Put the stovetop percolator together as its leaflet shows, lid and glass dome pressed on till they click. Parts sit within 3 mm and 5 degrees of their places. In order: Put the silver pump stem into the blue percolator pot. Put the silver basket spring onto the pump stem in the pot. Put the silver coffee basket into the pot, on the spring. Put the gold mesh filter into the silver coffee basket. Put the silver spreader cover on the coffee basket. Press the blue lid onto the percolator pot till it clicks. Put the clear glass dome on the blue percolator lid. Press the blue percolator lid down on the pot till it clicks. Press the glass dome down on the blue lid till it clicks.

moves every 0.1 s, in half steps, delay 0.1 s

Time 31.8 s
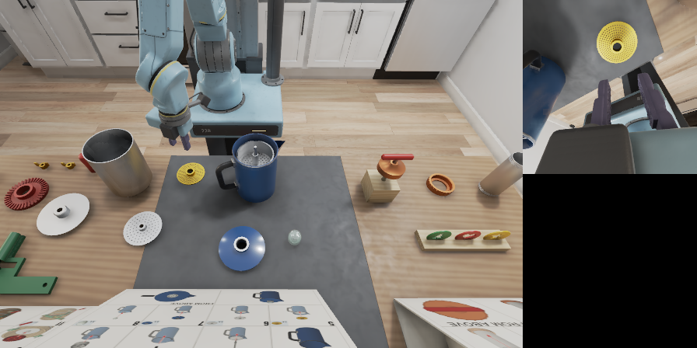C552 R450629368500600500408500538033e463506403

R500584500
R501568504
R503548504
R502526502
hold
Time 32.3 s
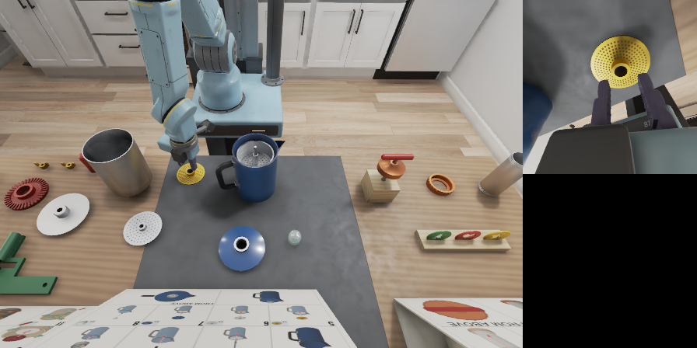C552 R451645368500600500408500538033e458515388

hold
hold
R500510502500500500508
R502518502
R502522500
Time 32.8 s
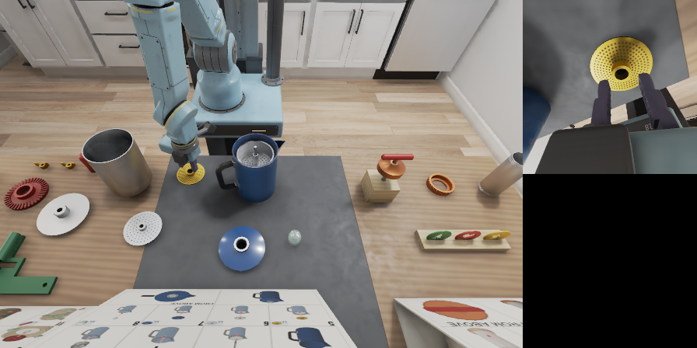C552 R451648368500600500408500538040e457517385

R502522498
R498518498
R494512501
R494504501
hold
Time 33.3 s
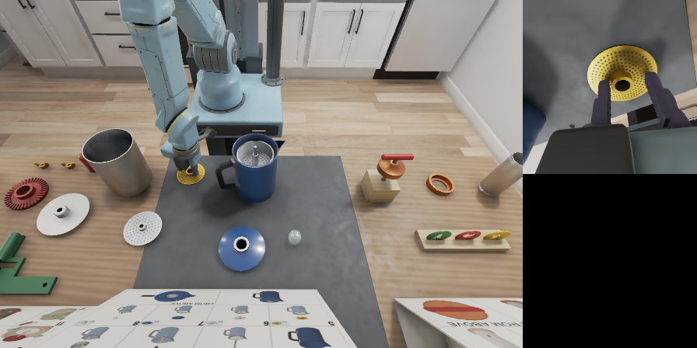C552 R450652368500600500408500538041e455520381

R500500500
hold
R500500500500500498460
hold
hold
hold
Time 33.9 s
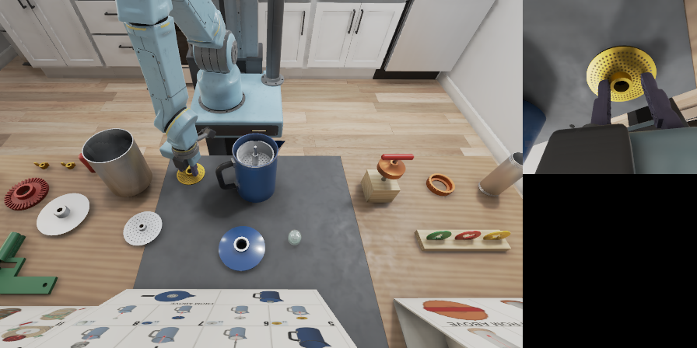C552 R450652368500600500408500538031e453520381

hold
hold
R500496500
R502478502
R505454503
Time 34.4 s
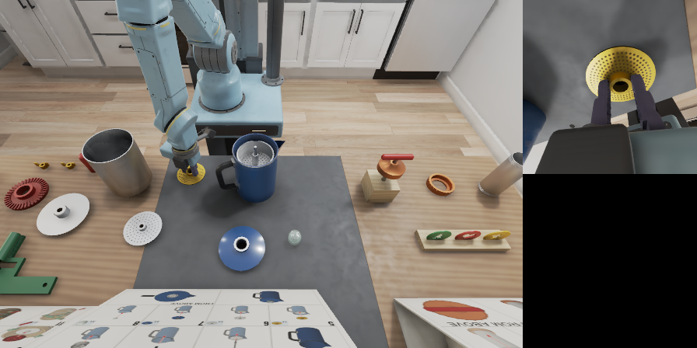C552 R450651368501600500408500538025e454518383

R514428500
R524410496
R535400490
R542400486
R546402486
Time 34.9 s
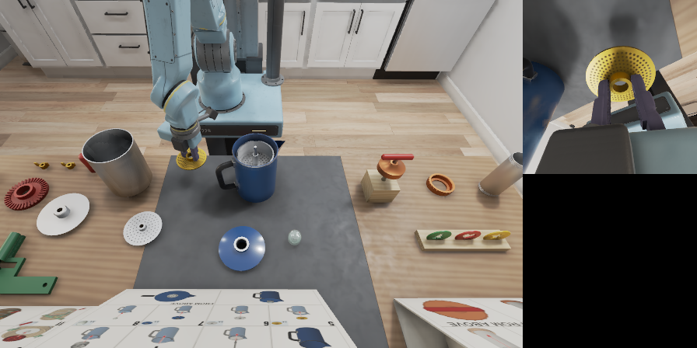C552 R455631368500600500408501538025e465506401

R551404487
R562420485
R578434482
R592458478
R599478474
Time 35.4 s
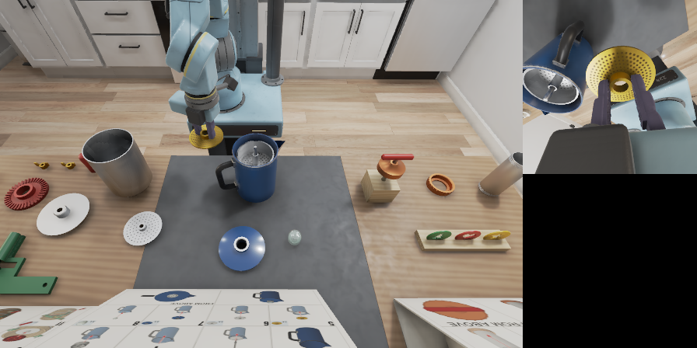C552 R471607363500600500408500538025e470499422

R599494474
R590502478
R566510484
R545514488
R523510494
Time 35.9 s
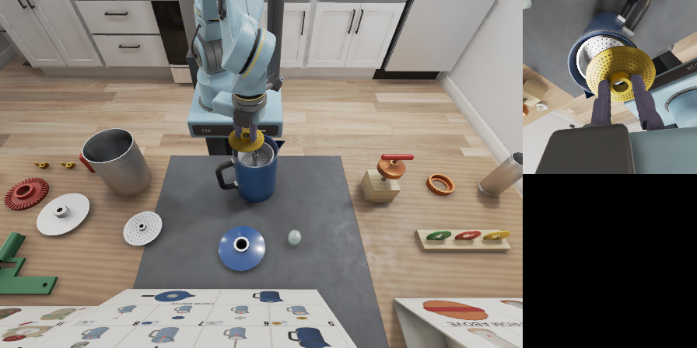C552 R495605358500600500408500538025e478501417

hold
hold
hold
R504516499
R508532499
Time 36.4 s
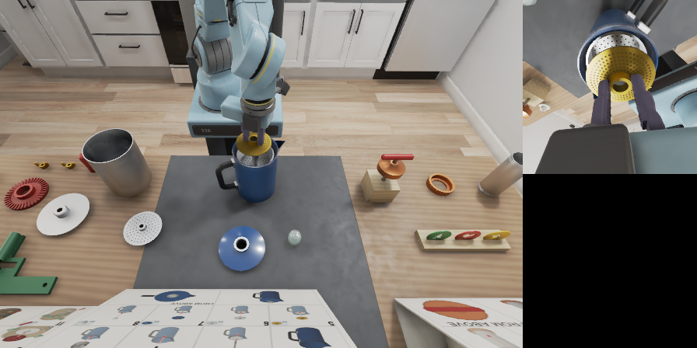C552 R498607357501600500408501538025e480502416

R506538499
R500534502
R498522500
hold
hold
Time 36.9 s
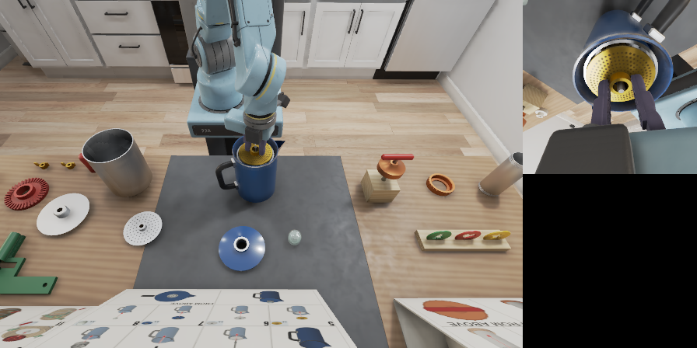C552 R499615356500600500408500538025e483504410

hold
R502500500
R502502502
R500504502
R500508502
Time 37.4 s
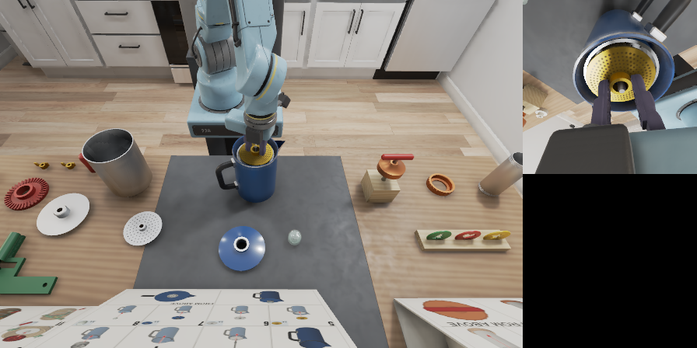C552 R499615357500600500408500538025e483504410

R500510500
R498512502
R498510502
hold
hold
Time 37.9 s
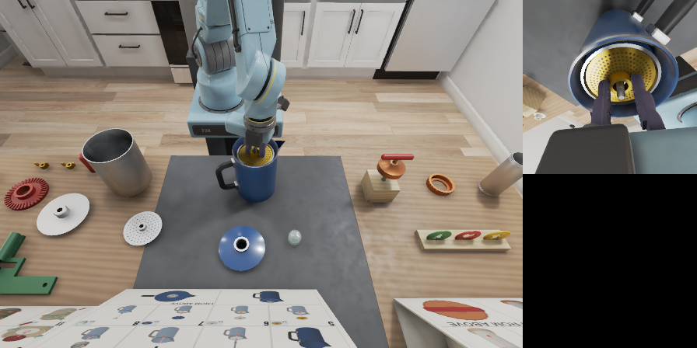C552 R499618357500600500408500538025e484505409

hold
R500518500
R500534500
R500538500
R500530502
R500516502
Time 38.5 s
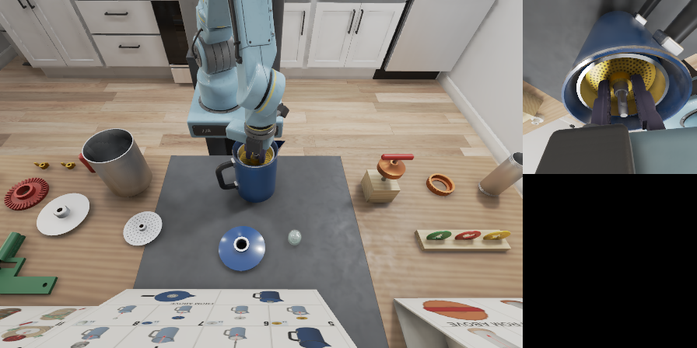C552 R499624357500600500408500538025e486507404

hold
hold
hold
R500500500498500500515
R500500500498500500512
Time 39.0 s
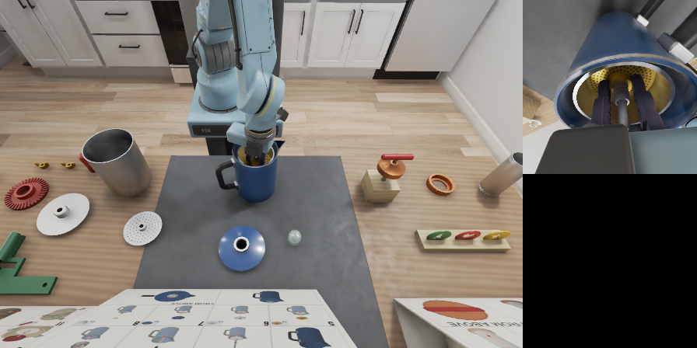C552 R499626357500600500408500538025e486508403

hold
hold
R500496500
R502492500
R504478497
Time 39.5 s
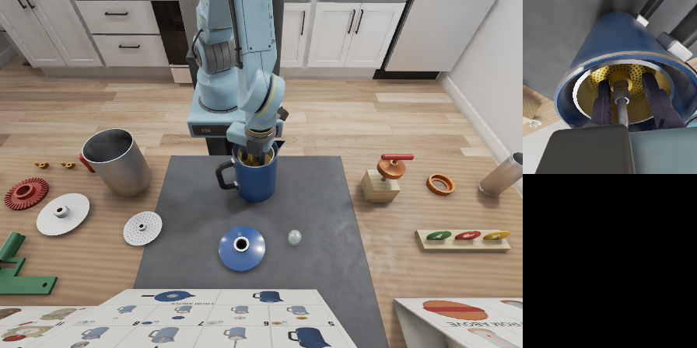C552 R499625357500600499408501538037e486508404

R504458497
R497434496
R489418494
R469428483
R438460468
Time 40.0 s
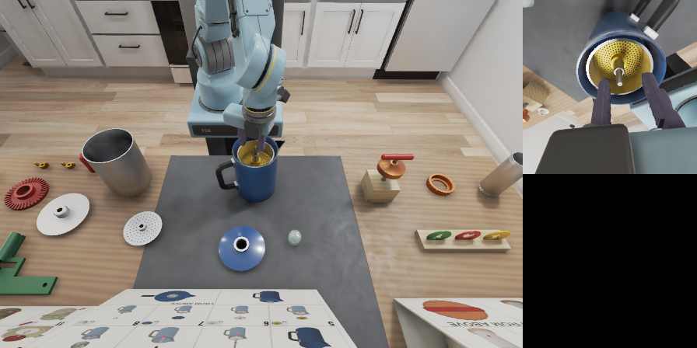C552 R498609356500600499407501538037e482503413

R415486456
R407498456
R409506457
R411510457
R411522457
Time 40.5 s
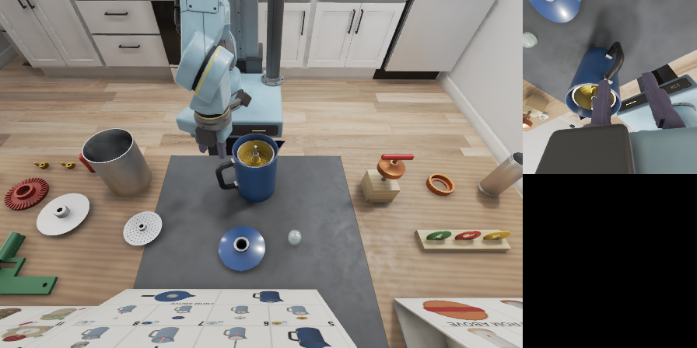C552 R475607345500600499407501538037e474503409

R414538462
R416548462
R420552461
R422556463
R425560465
